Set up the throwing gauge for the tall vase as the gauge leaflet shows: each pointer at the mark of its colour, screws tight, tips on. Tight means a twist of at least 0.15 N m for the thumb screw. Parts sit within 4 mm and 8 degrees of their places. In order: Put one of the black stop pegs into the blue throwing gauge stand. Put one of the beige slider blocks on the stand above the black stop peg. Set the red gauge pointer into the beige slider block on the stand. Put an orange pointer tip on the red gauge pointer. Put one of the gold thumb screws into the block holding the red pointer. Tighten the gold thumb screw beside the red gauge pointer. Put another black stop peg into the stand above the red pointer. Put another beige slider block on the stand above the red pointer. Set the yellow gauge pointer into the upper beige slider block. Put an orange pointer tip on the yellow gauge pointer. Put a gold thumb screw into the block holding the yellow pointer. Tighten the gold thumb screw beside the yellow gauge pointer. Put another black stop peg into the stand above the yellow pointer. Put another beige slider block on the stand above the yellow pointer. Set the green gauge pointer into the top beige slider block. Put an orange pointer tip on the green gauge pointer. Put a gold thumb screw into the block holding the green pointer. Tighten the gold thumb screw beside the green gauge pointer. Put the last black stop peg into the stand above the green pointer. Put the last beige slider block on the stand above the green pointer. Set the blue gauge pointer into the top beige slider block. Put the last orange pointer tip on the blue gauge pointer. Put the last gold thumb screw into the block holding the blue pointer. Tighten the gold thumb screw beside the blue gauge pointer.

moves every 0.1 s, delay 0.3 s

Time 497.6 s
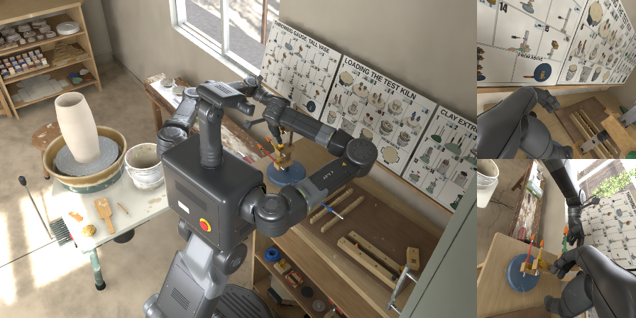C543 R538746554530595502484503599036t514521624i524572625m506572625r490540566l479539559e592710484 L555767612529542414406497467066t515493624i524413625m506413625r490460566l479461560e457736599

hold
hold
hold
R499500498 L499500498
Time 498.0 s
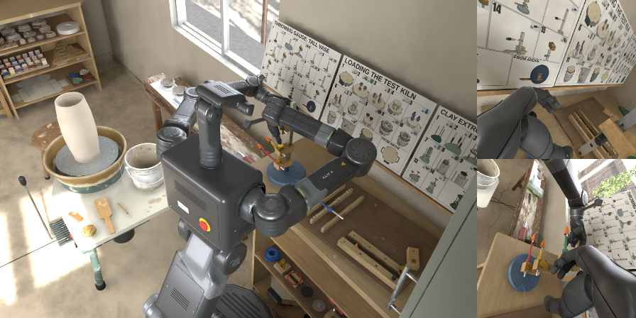C543 R538746554530595501484504599036t514521624i524572625m506572625r490540566l479539559e592710484 L555767612529542414406497467066t515493624i524413625m506413625r490460566l479461560e458736598

R500505498e500513503 L500505498e501508500
R500512499e500525504 L500512498e501516500
R500519499e501534505 L500519498e501523501
R500523499e501535505 L500523499e501525501
R500527498e501537505 L500527499e501527501
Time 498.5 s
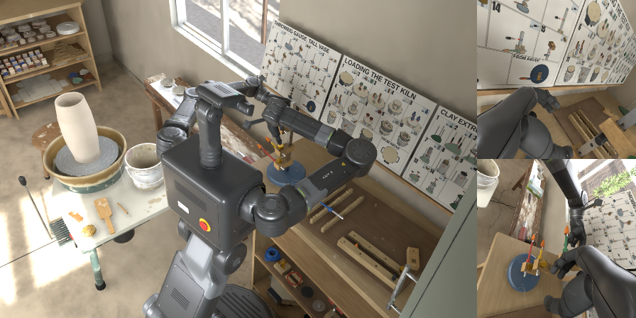C543 R538746554530595501484504599036t514521624i524572625m506572625r490540566l479539559e592711484 L555767611529542414406497467066t515493624i524413625m506413625r490460566l479461560e458737598

R501524499500500500500e501533505 L500524499e500526502
R500523499e501532505 L500523498e499526502
R500520498e501529505 L500520498e499523503
R500520498e501527505 L500520498500500501500e499522503
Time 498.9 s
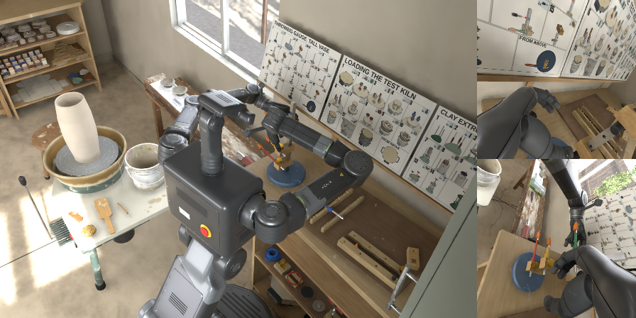C543 R538757554530595501484504599036t514521624i524572625m506572625r490540566l479539559e592726487 L556778612529542414406497467066t515493624i524413625m506413625r490460566l479461560e458747599

R500521499e501528505 L500520499e499523503
R500520499e501527506 L500519499e499522503
R500517499e501524506 L500517499e498520504
R500517498500500501500e502525506 L500517499e498521504
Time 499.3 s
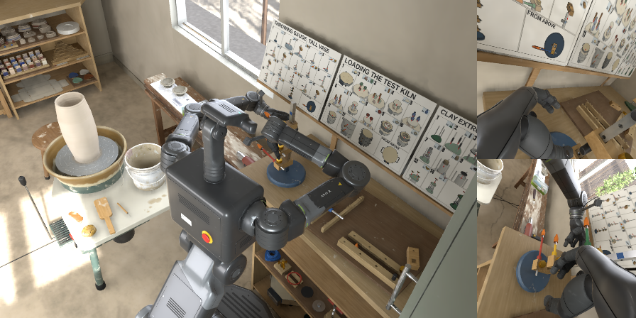C543 R538766554530595501484504599036t514521624i524572625m506572625r490540566l479539559e593738489 L556787611528542414406496467066t515493624i524413625m506413625r490460566l479461560e457757600

R500518498e502526506 L500518498e497522504
R500519498e501526507 L500518498e497522505
R500520499e501528509 L500519498e497523505
R500520498e501529510 L500519499e497523505
